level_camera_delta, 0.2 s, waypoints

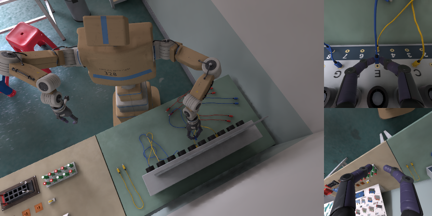R -503 1061 307, -3 98 -20, 99 0 -15, 25, tips 0 -21 146, 0 21 146. L 217 1207 255, 22 87 -43, 88 0 47, 6, tips 0 9 144, 0 -13 144. Base. Camera 2144, 1 94 35, 100 -1 0

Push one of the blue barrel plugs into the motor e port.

R500500500500500500501t500499500 L506512486499501500494t500483491i500523488 B500500500
